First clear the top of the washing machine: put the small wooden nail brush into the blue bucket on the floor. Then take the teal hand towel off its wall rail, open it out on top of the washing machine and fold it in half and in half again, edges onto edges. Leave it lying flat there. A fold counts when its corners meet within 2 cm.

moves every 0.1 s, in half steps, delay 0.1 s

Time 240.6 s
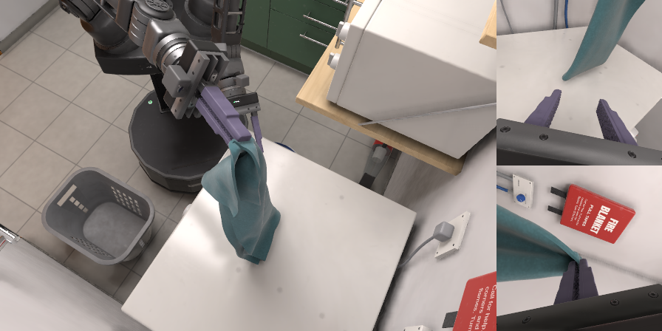C564 R497613314555497417546418534004e402618433 L500719364523553418404500474060e495614467

R512432508483498509500 L498502502
R512440508485498507500
R511448506487500504500 L500500500
R507462505489500504500
R505474505492500503500 L498500502
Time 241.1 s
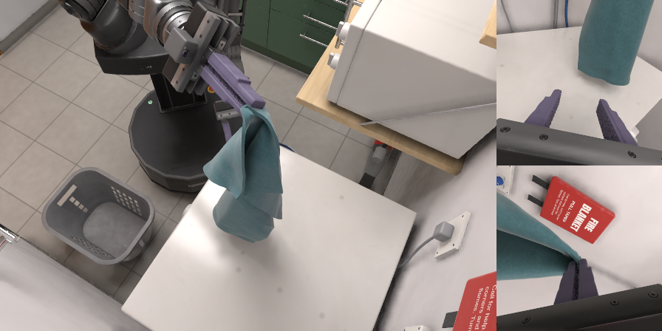C564 R501597316557489419551427545004e409619436 L500720364523553418404501474060e495614466

R498486502
R501492504
hold
hold
hold
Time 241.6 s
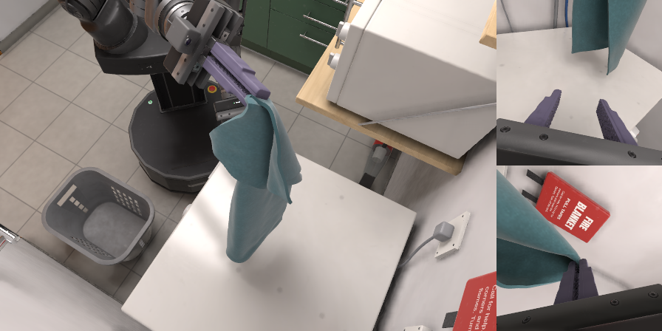C564 R502594316557488419552429547004e412620437 L500720364523553418404500474060e495614466

hold
R494498503 L498498500
L496498501
hold
R496496503498498500500
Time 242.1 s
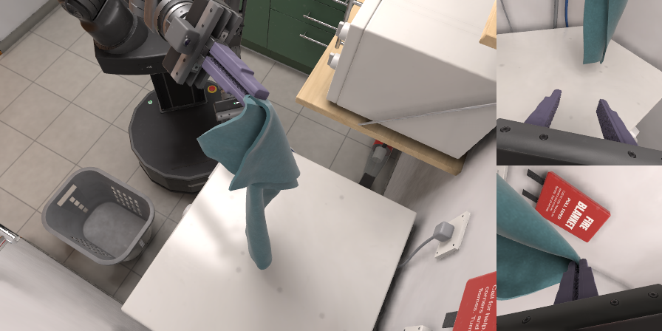C564 R502594316557488419552429547004e411619437 L500720364523553418404500473060e495614466

hold
hold
hold
hold
hold
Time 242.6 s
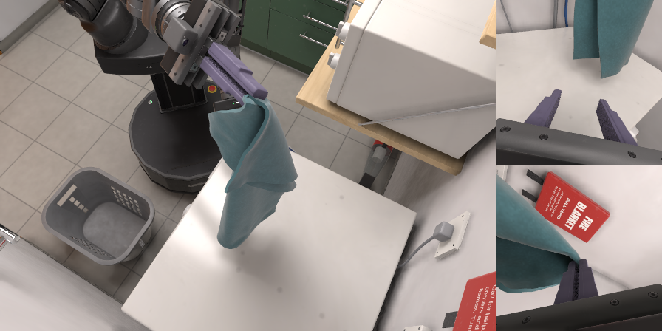C564 R502594316558488419552429548004e410619436 L500720364523553418404500474060e495614466

hold
hold
hold
hold
R498498502
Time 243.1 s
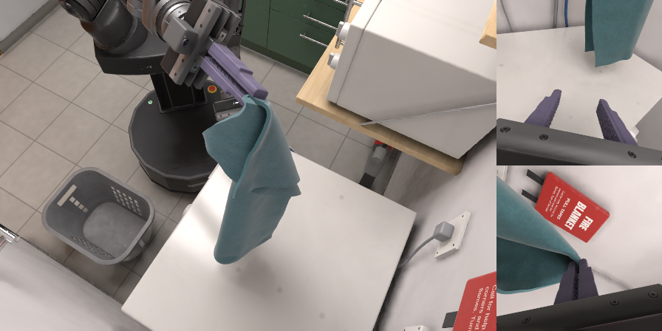C564 R502594316558488419552429548004e410619436 L500720364523553418404500474060e495614466

hold
hold
hold
hold
hold
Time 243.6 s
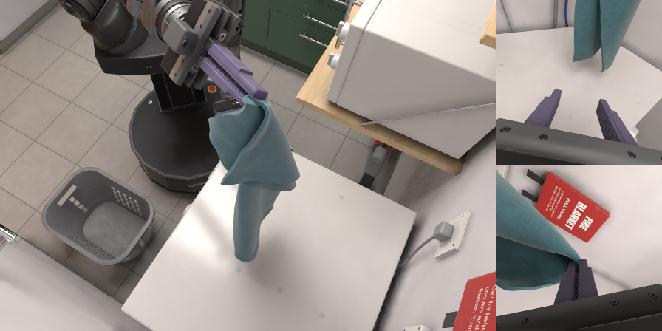C564 R502594316558488419552429548004e410619436 L500720364523553418404500474060e495614466

hold
hold
hold
hold
hold
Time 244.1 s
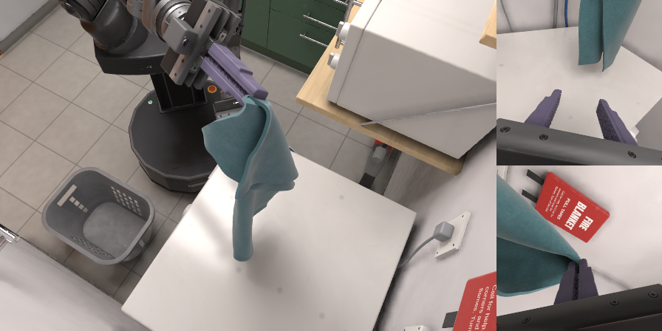C564 R502594316558488419552429548004e410619436 L500720364523553418404500474060e495614466

hold
hold
hold
hold
hold
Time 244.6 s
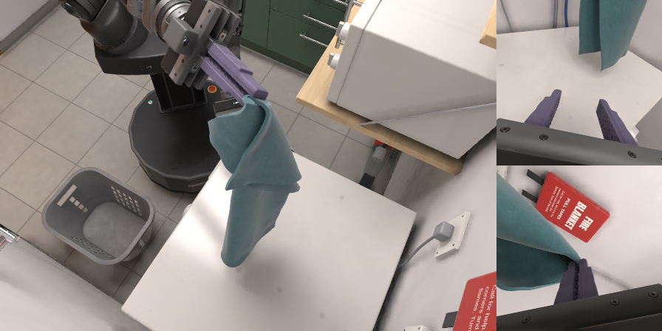C564 R502594316558488419552429548004e410619436 L500720364523553418404500474060e495614466

hold
hold
hold
hold
hold
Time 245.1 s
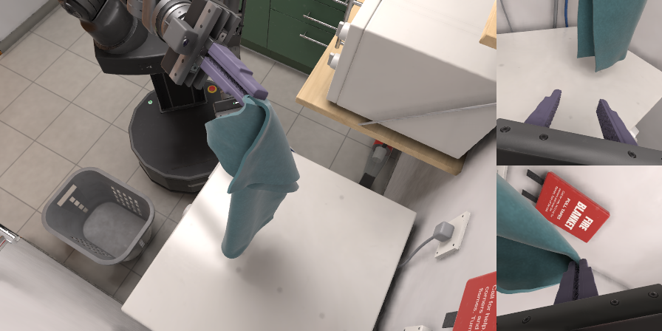C564 R502594316558488419552429548004e410619436 L500720364523553418404501474060e495614466

hold
hold
hold
hold
hold
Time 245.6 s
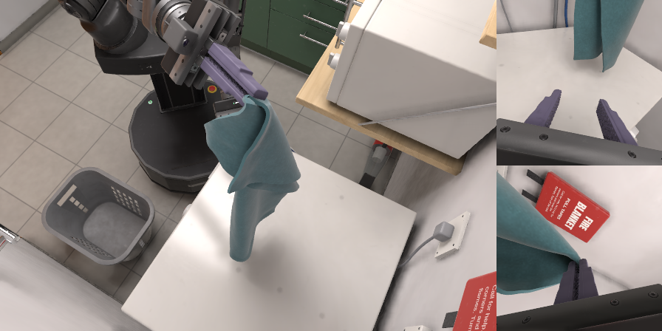C564 R502594316558488419552429548004e410619436 L500720364523553418404501474060e495614466

hold
hold
hold
hold
hold
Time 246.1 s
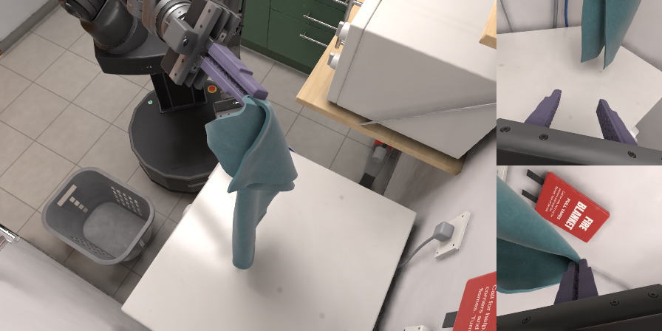C564 R502594316558488419552429548004e410619436 L500720364523553418404501474060e495614466

hold
hold
hold
hold
hold
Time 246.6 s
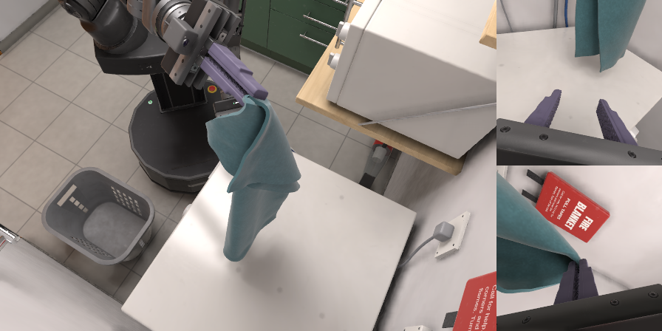C564 R502594316558488419552429548004e410619436 L500720364523553418404501474060e495614466

hold
hold
R498496502503500495500
R498496502506500489500
R498498502509500482500
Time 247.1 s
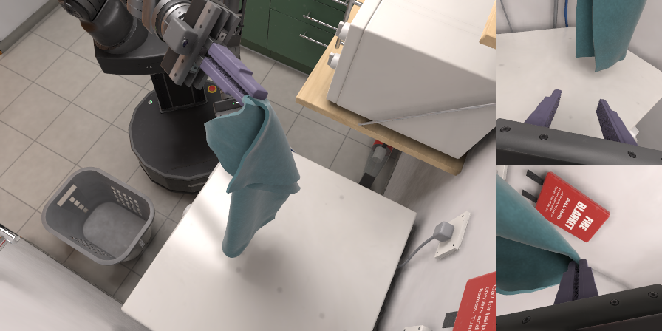C564 R502594316558488419551428547004e410619436 L500720364523553418404501474060e495614466

R494496501514500473500
R496494503519498466500e497502494
R496496503522498462500
R496496503523500459500
R494496501523500459500
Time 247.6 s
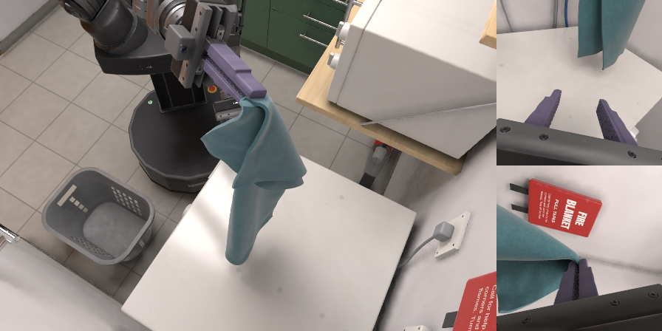C564 R501594316555485417529411535004e408619434 L500720364523553418404500474060e495614466

R496498503523498459500
R496498503523498459500
R496498501523500459500
R496496501523500459500
R496498503523498459500
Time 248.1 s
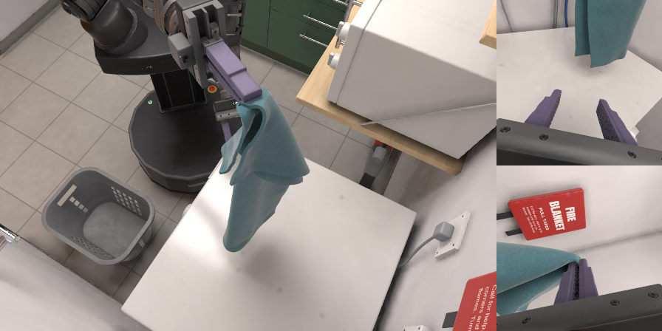C564 R501594316549485414491401513004e408620433 L500720364523553418404501474060e495614466

R496498503521498460500
R494498501522500460500
R496498501523500459500
R496498503523498459500
R496498503523498459500
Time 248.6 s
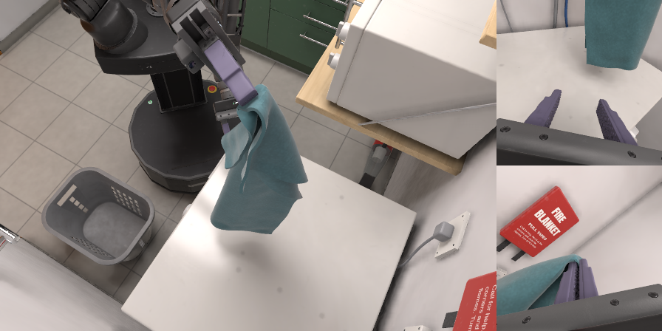C564 R500593316544486411454412491004e408621432 L500720364523553418404501474060e495614466

R494498503523500459500
R494500503522500460500
R496498503520498464500
R496498503517498471500
R496498503512500478500
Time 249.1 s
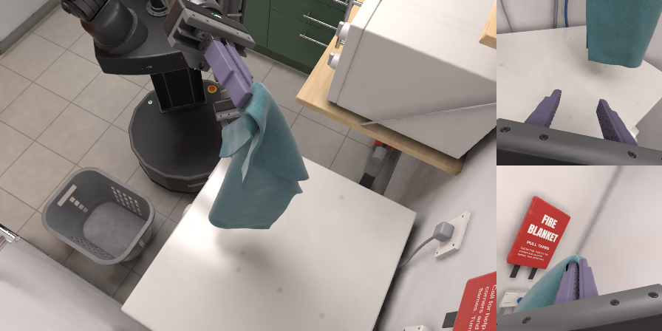C564 R499594316540490409425439473004e409622431 L500720364523553418404500474060e495614466

R498498502508500486500
R500498502503500493500
R498498502
hold
hold
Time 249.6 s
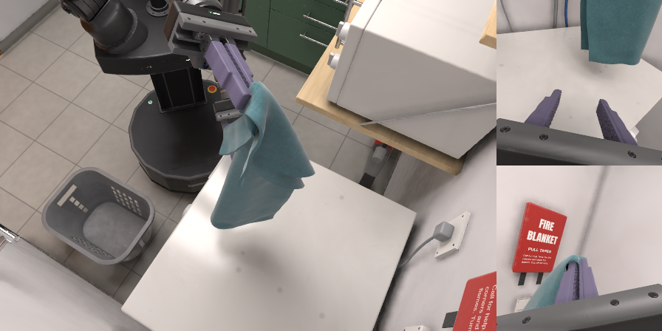C564 R499594315539491408419450470004e410623430 L500720364523553418404500474060e495614466

hold
hold
hold
hold
hold
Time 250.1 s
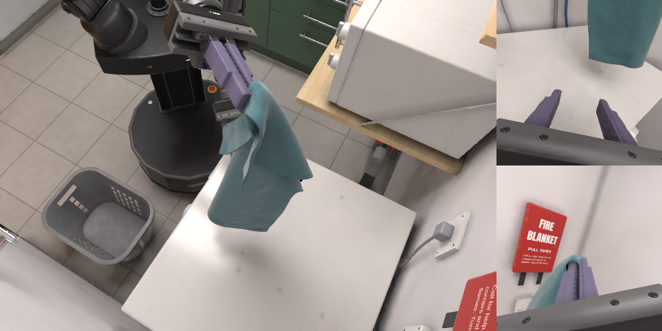C564 R499594315539491409419450470004e410622430 L500720364523553418404500474060e495614466

hold
hold
hold
hold
hold
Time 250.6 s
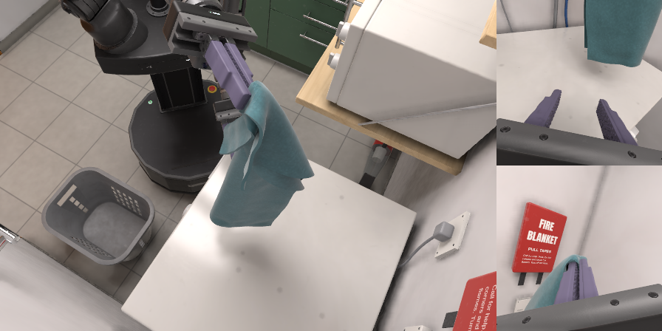C564 R499594315539491409419450470004e410622430 L500720364523553418404500474060e495614466

hold
hold
hold
hold
hold
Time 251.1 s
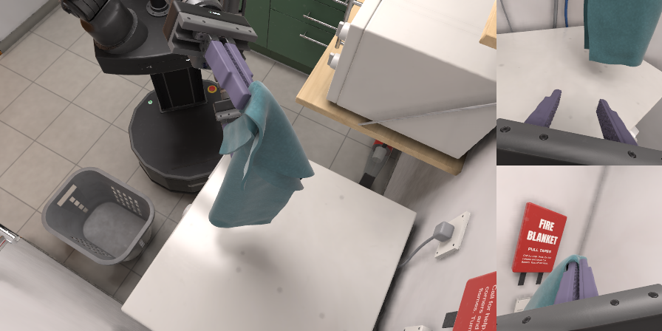C564 R499594315539491409419450470004e410622430 L500720364523553418404500474060e495614466

hold
hold
hold
hold
hold
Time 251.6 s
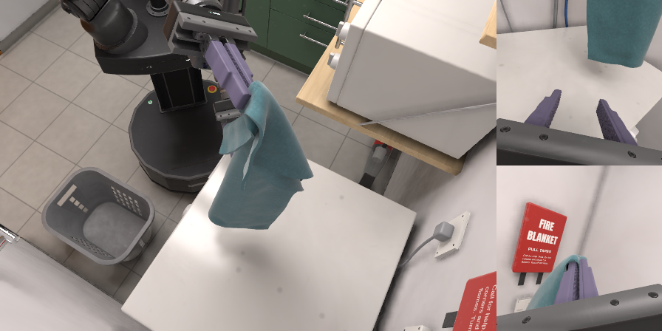C564 R499594315539491409419450470004e410622430 L500720364523553418404500474060e495614466

hold
hold
hold
hold
hold
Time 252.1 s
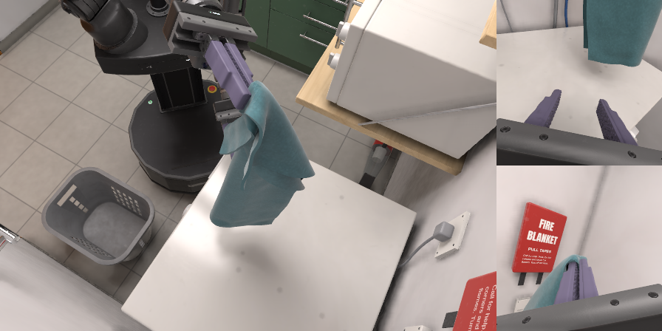C564 R499594315539491409419450470004e410622430 L500720364523553418404500474060e495614466

hold
hold
hold
hold
hold
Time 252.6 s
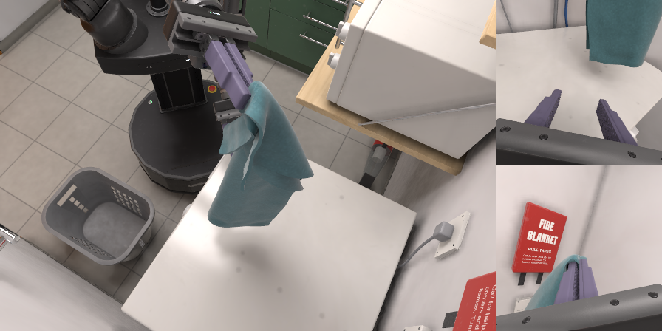C564 R499594315539491409419450470004e410622430 L500720364523553418404500474060e495614466

hold
hold
hold
hold
hold
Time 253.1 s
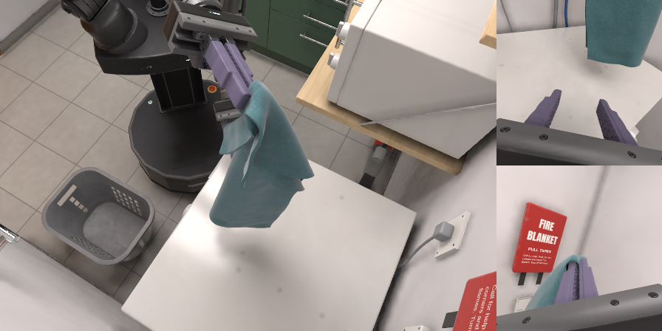C564 R499594315539491409419450470004e410622430 L500720364523553418404500474060e495614466

hold
hold
hold
hold
hold
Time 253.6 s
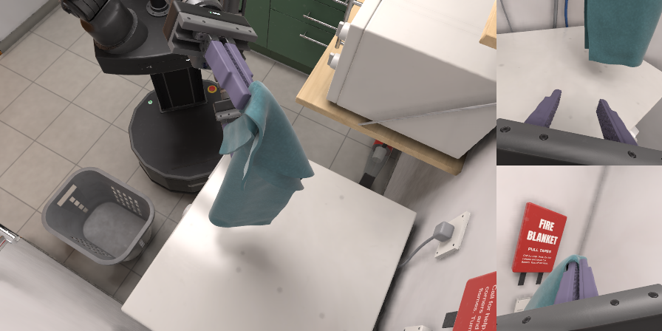C564 R499594315539491409419450470004e410622430 L500720364523553418404500474060e495614466

hold
hold
hold
hold
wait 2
R496496503497498505500 L498498500500502500497
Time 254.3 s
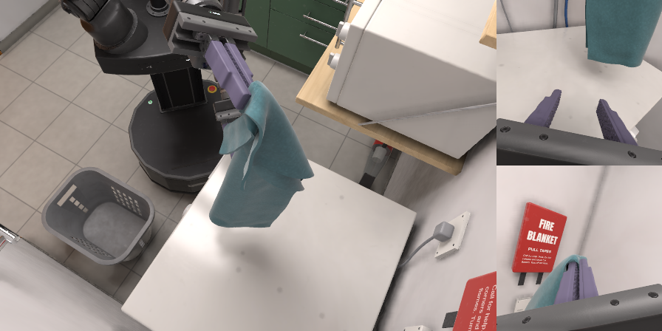C564 R499594315539491409419450470004e410622430 L500720364523553418404500474060e495614466

R496496503494498511500 L498498498500504498500
R494496501489496520500 L497496494499510496500
R492496499483494529500 L496498490499514494496
R490494500476492537500 L496498490499518492500
R490494500473490541500 L494498489500520490500
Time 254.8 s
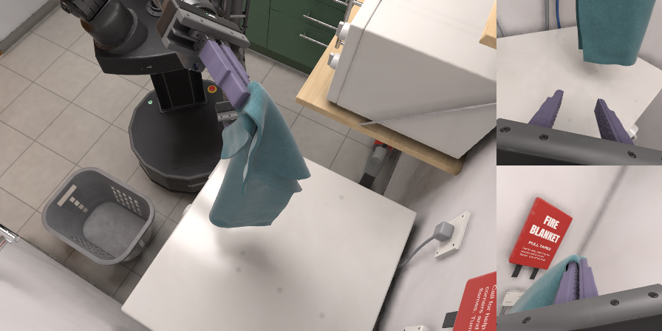C564 R498593315545489411431432474004e407621431 L499720362518552416402504482054e496615466

R490492502473490545500 L494498489500520490500
R492494501473490545500 L494498489498520490500
R490494500471490544500 L494498487498520490500
R492496499471492544500 L493498485498520490497
R492496501472492539500 L495498485499518492500
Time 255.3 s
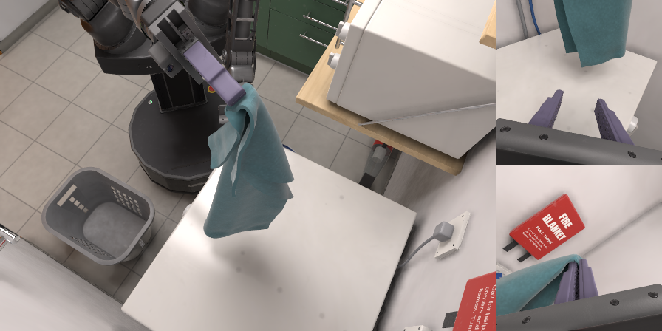C564 R496592314557488419469405492004e402620431 L498720358506550414401514501054e500616465

R494496503474494535500e484504489 L496498487499516494500
R492496501473494533500e470514469 L493498485499516494500e523512494
R492494499468494536500e460522458 L492498477497518492500e531516491
R494494501462494539500e457530449 L494498475497520492500e532518488
R494494501460494539500 L492498475497518494500e532520488
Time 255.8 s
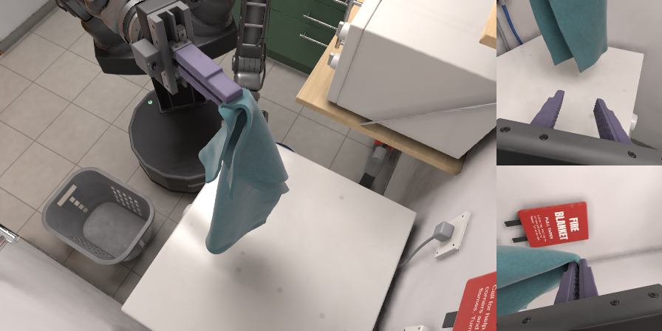C564 R495591314566488426503402518004e396622425 L497720352495549413404521517051e506619463

R490492502462492537500 L492498475497516494500e531522491
R490492504467494532500 L492498479497516494500
R492494503474496525500 L495496483497514496500
R499494506481496518500 L496496490498510498500
R499496504488498510500 L497498496e516510497
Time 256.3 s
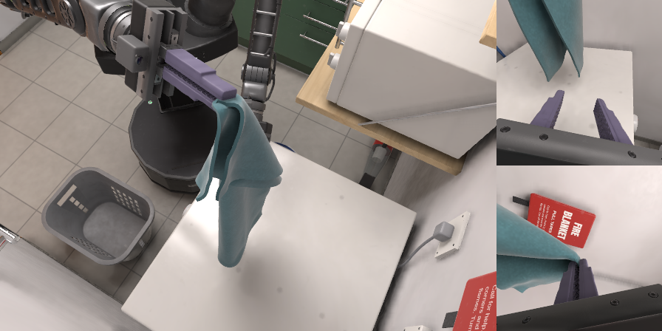C564 R493590313573488433528416546004e388632413 L495720346485547413408526530051e513624461

R499498504495498505500
L500498500500500498500
hold
L498498502
hold
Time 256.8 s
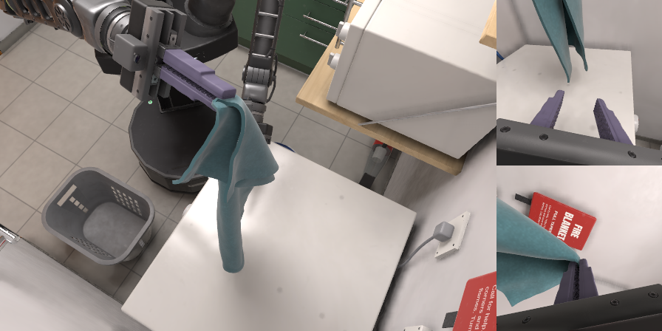C564 R493590313575488434531418549004e387634412 L495720345484547413409527531051e514625460

hold
R501498504
hold
R501498504
R499498504
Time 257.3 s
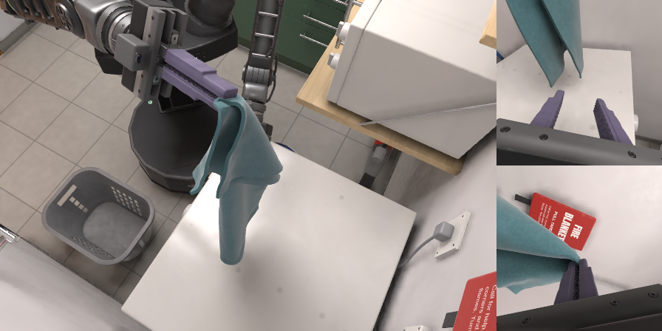C564 R494590313575488434531418549004e388634412 L495720345484547413409527531051e514625461

hold
hold
hold
L496500490500500500493
L492502479500502502487e509516482
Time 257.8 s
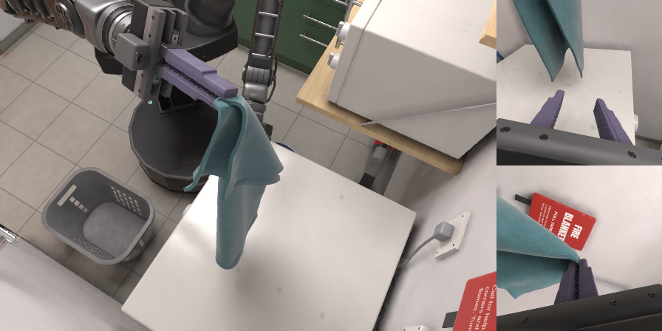C564 R494590314575488434531418549004e387634412 L495720345484547413409527531051e514625461

L488506464e516528475
L485506450498500502486e510534466
L483508446e503534461
L485506448500502500496e506534464
L488504455e503530469
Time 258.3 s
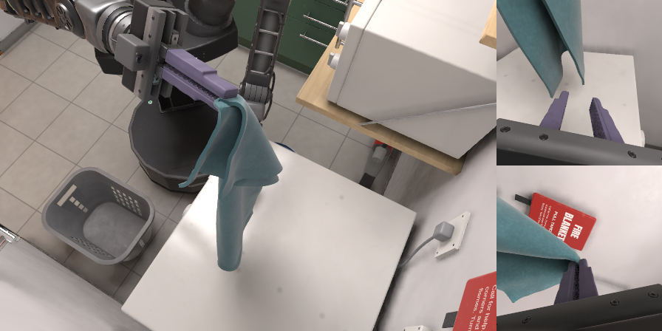C564 R494590313575488434531418549004e388634412 L491722332482547413409526532035e516632453

L489502461
L490500463
L492502465
L492502467
L493502471
